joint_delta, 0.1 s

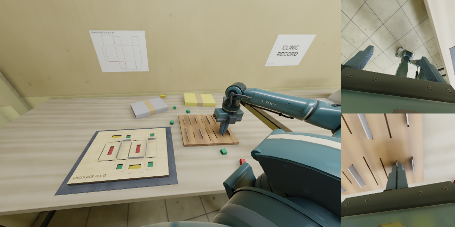R joints 96 102 -97 114 -92 89 42, 302 -496 35, 0 0 -100, -51 -86 0, 1. L joints 75 80 -58 118 -84 107 -124, 360 369 127, 0 0 -100, 30 -95 0, 110. Torso joints 329. Base. Head -34 35. Camera 102 -50 425, 68 -46 -57, -56 -83 0

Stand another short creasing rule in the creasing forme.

R505501517503508520502499 L500501500500500500499500 B500500500
